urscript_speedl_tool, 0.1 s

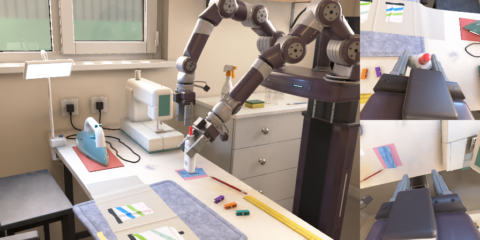R 28 382 1384, 0 100 0, -41 0 91, 60. L 36 422 1148, -67 68 -28, -38 1 93, 56. Camera 551, 1 27 96, 100 -3 0

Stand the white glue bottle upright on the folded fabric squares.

speedl(in_tool([0.000, 0.000, 0.000, 0.00, 0.00, 0.00]), a=5) # right
rq_move(93) # right
speedl(in_tool([-0.051, 0.155, -0.044, -0.43, 0.00, 0.36]), a=5) # left
rq_move(141) # left
